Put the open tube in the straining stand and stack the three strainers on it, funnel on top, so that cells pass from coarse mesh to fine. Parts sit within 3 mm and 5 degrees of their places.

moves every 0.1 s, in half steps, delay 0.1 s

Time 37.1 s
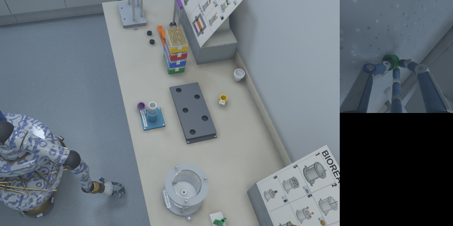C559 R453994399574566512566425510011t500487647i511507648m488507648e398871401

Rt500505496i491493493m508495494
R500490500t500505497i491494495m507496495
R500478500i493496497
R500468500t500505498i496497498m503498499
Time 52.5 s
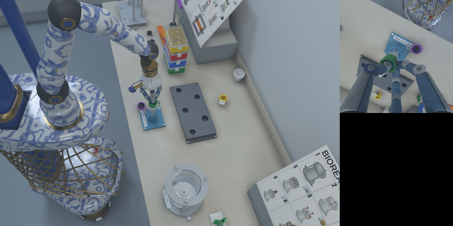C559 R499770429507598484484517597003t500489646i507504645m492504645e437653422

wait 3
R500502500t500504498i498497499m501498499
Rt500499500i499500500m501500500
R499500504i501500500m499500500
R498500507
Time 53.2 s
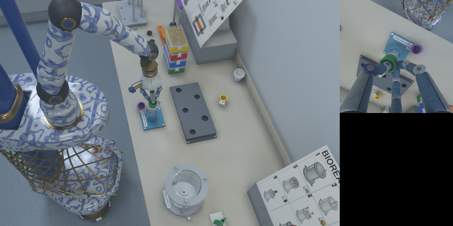C559 R499770430507598484484517597005t500487646i508504646m492505646e437653422

R499500509i501500500m499500500
R499498509
R499496511t500495500i506503500m495503500
R497496511t500487500i512507501m489507501
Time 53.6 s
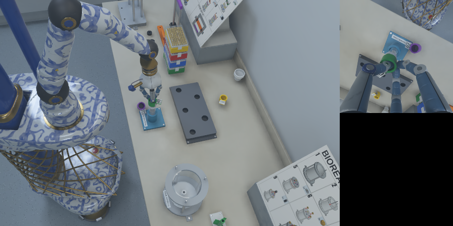C559 R499769432507598484484517597008t500485647i509505646m490505646e437653422

R498494507t500484499i513508501m488507501
R500488500m490506501
R501482496t500497500
R500480494t500502501
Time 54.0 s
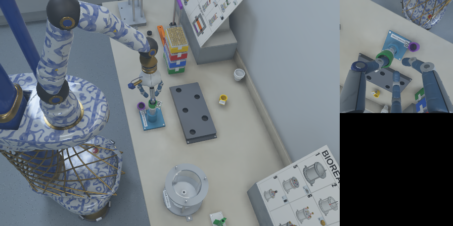C559 R499767432507598484484517597036t500471646i521512647m478512647e435652422

R501478496i501501500
R501478496t500502500
Rt500501500
R501496497
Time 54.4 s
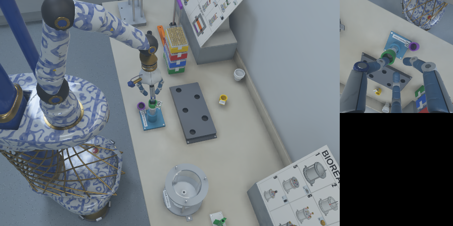C559 R499763431507598484484517597036t500474647i522513647m477513647e433651421

hold
hold
R496498508
R492496515498500501500
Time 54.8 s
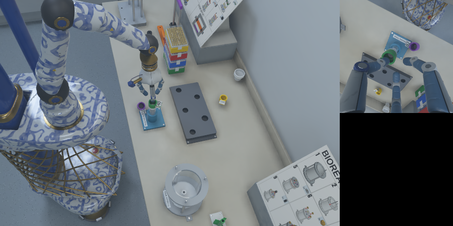C559 R499763432507598484484517597036t500474647i522513647m477513647e432651421

R486498528490500503500
R480504536483500507500t500497500i503501500m498501500
R474522537476502510500t500492500i508504500m493504500
R473542534472502511500t500489500i510506500m490506500
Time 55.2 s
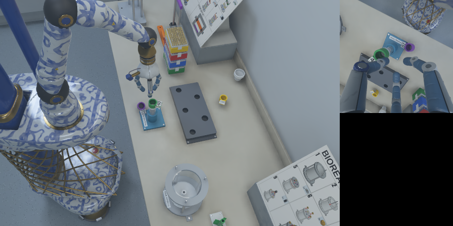C559 R494765438503596473484527595041t500471647i525514647m476514647e436653426

R474558523470502511500i508505500m492505500
R480566508472502511500
R484566497479502507500
R491556492489500504500
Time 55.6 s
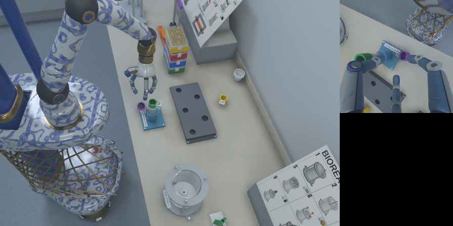C559 R489778440495589455483544588059t500463647i532519647m468519647e447661438

R495540491
R498524492
R498510494500500500500
R499504498
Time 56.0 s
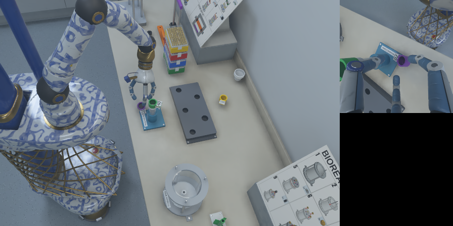C559 R489784439494588453482546587059t500463647i532519647m468519647e451664440

hold
hold
hold
R499512496
R498524492501500502500
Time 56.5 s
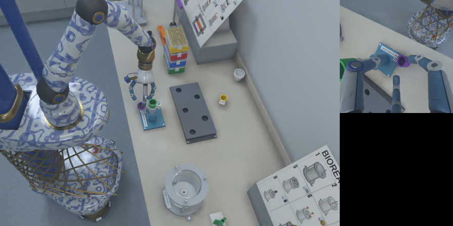C559 R489785439494588453482546587059t500463647i532519647m468519647e451664441

R496532489
R496536487503498501500t500503500i497498500m503498500
R496532489t500508500i492495500m507496500
R497526490t500501500i498499500m502499500
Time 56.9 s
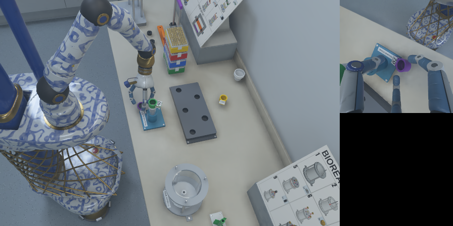C559 R488792436494588453481545587056t500464647i531518647m469518647e455667442

R498514494t500505499i493496498m507496498
Rt500504500i497498500m503498500
Ri496497500m504498500
Rt500504501i497498501m503498501
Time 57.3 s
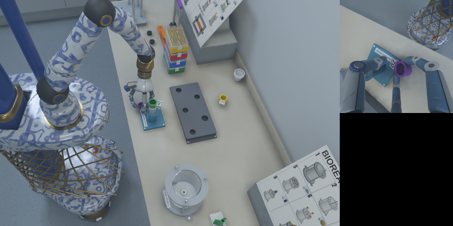C559 R488794435494588454481545587042t500471646i525514647m475515646e456668443

Rt500501499i498499499m502499499
Rt500504498i494497497m506497497
Rt500506497i490495496m509495496
hold
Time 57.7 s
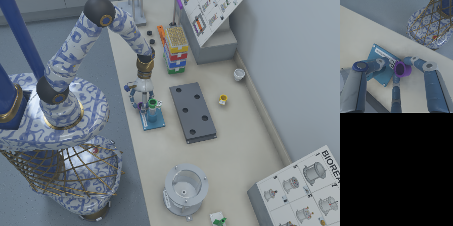C559 R488794435494588454481544587037t500474645i524512646m476513646e456668443

hold
Rt500501500
hold
R500498500
R501488502
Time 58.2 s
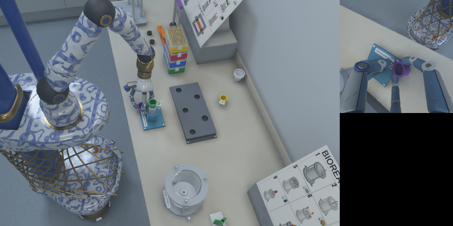C559 R488794435494588454481545587032t500478644i523510645m476510645e456668443

R499476503503498495500
R495460506508494485500
R494442506513490475500
R492426509517486467500
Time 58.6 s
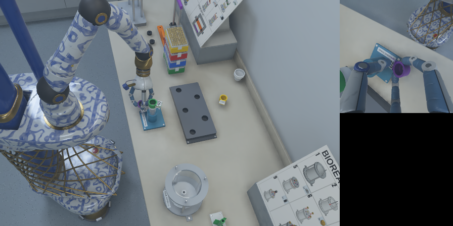C559 R487788436502590457481542589032t500478644i523510645m476510645e446660438

R490414507517482466500
R493406504508482470500
R498400501496482474500
R511404488480482481500
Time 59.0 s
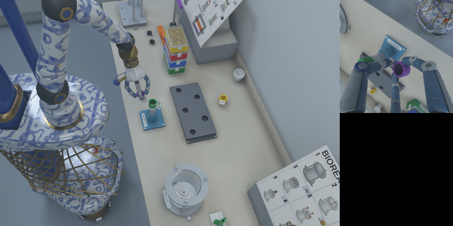C559 R487769438528590467479539590032t500478644i523510645m476510645e424650424

R520412471462486487500
R533436456448494493500
R538462448439500498500
R540486448440504502500
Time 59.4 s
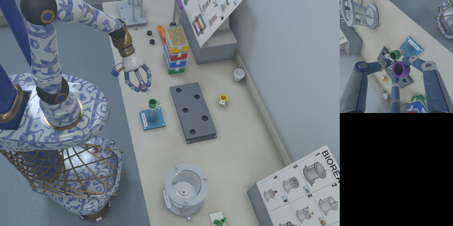C559 R492752430539575447476564573032t500478644i523510645m476510645e424650425

R537500451448506501500
R525508461466504500500e545524551
R517510474483502499500
R507506487
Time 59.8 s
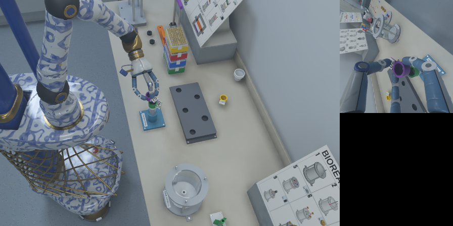C559 R498752420536556426476583551032t500478644i523510645m476510645e433654435

R503504495
R502502499498500501500
R500502500
hold
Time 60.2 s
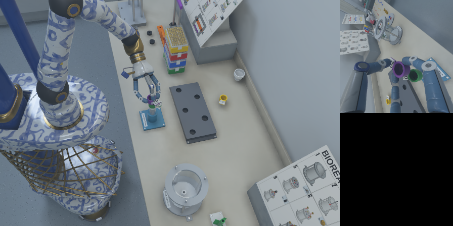C559 R499752419536555424477584549032t500478644i523510645m476510645e434655436

hold
hold
R501502502502496499500
R502506506503488501500
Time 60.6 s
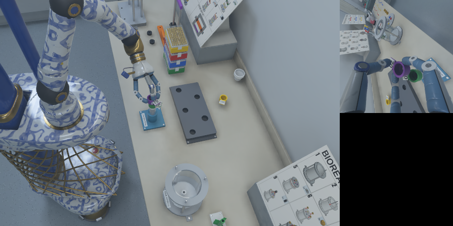C559 R499753420537555425476584549032t500478644i523510645m476510645e434655436

R502514512505478503500
R503518516508470504500
R502520514507472502500
R503518510505478503500
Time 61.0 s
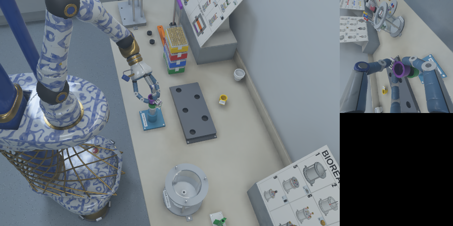C559 R500756423549558435466581547032t500478644i523510645m476510645e431653434

R502518508503486503500
R501518504503494501500i493499498
R500520500t500496501i497502499m504501499
R500518500t500488502i505506501m495506501
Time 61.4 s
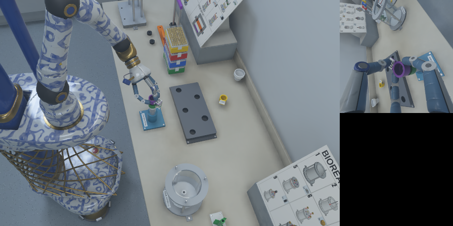C559 R500761424552560439462580546033t500478644i523510645m476510645e433654435

R500510500t500483502i511510501m490509501
R500504500i512509501m489509501
Rt500492501i509506501
Ri504502500
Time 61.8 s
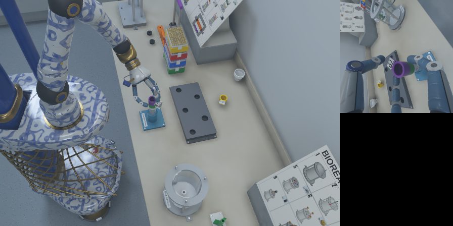C559 R500762424552560439462580546064t500460647i535520647m465520646e434654436

Rm499501500
hold
R498498501
R495488504
R494474508502500499500
R495450512513502496500
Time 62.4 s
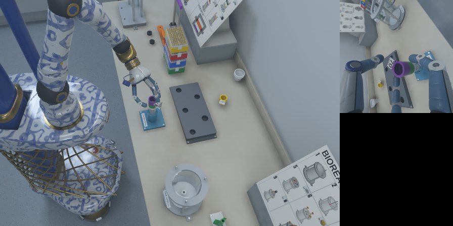C559 R500760424552560439462580547064t500460647i535520646m465520646e431653434

R498432513527504494500
R513436507545508490500
R530452503558514486500
R545470503567520486500
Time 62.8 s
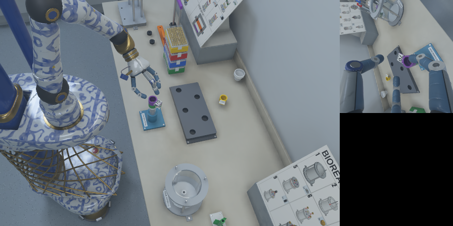C559 R501748427554571454469567567064t500460647i535520646m465520646e418648418

R553484502569524485500
R562498504567530487500
R569510508564536491500
R576520510562540491500
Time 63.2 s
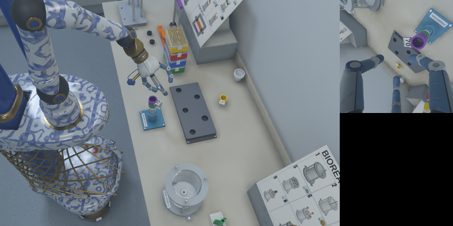C559 R514746429555581481492528596064t500460647i535520646m465520646e418648416

R579526513559542494500
R580532515556542497500
R581536519554544500500
R582542521554544504500
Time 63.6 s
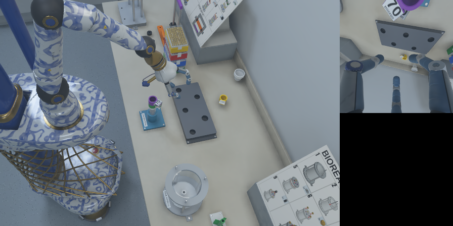C559 R531751432554584498523487596064t500460647i535520646m465520646e433651420

R582544523552544507500
R581546525549544510500
R578548528550544514500
R578552528551542516500
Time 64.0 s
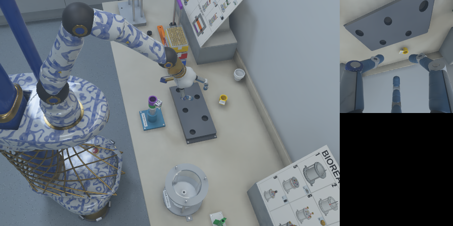C559 R549760437551585512554457572064t500460647i535520646m465520646e453660418

R577550526550540518500
R573550527551538524500
R572550528553536528500
R569550527553532530500
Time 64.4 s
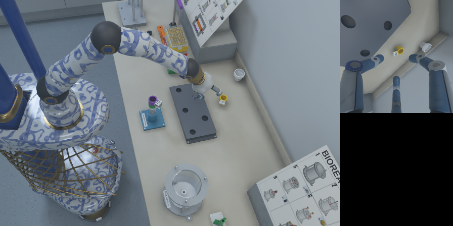C559 R565770443544585528579448534064t500460647i535520646m465520646e471675413

R567550525552528532500
R562550525549522531500
R553546523542516527500
R537538518529508518500
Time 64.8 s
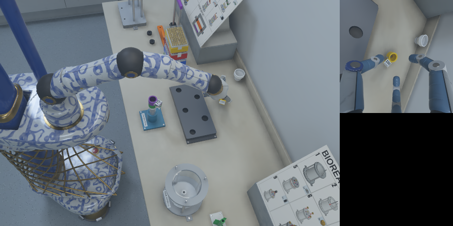C559 R579780448533580550592462500064t500460647i535520646m465520646e486697408

R523530514515504508500
R511518509
hold
R498504501
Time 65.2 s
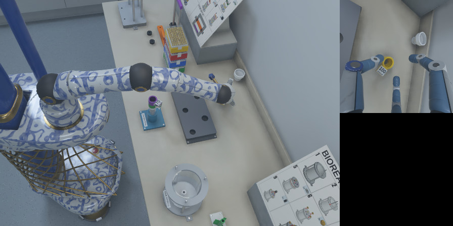C559 R583785451530577557594468494064t500460647i535520646m465520646e489705408

hold
hold
hold
R499510504
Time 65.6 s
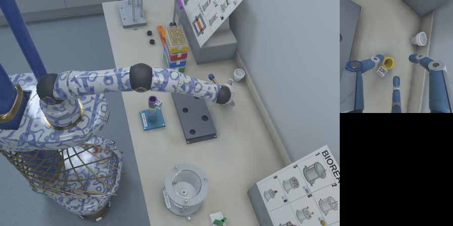C559 R583785451530576557594467494064t500460647i535520646m465520646e489705407

R498522507500498500500
R499534509
R503538510t500503500i498499500m502499500
R503534510t500509500i493496500m507496500
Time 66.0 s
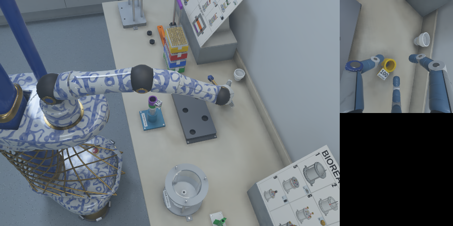C559 R583791452529576557594468495064t500460647i535520646m465520646e491709408

R504524507500500500500t500513500i490494500m510494500
R501514504i490494500m510494500
R501504502i496498500m504498500
Ri496498500m504498500
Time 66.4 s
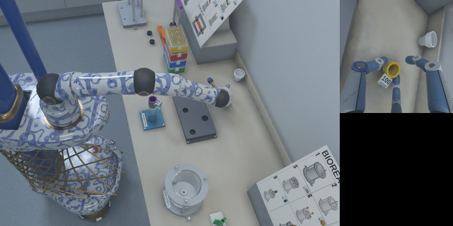C559 R583795453529577557595468495042t500472647i525514647m475515646e492713409

Rt500503499i497499499m503498499
Rt500507497i493496497m507495497
Rt500509497i492496497m508494497
R499498498
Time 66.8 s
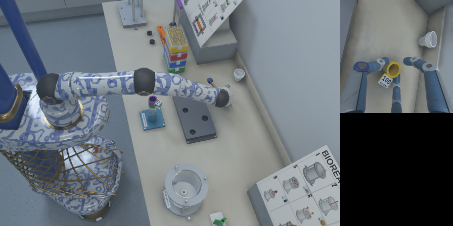C559 R583795454529576557595468495036t500474646i521512645m477515646e492712409

R497486497i496497499m508492497
R489470493497500499500m507491497
R469452482490498495500t500505498i500499500m505492497
R448438474482498489500t500504499i502502501m503493498
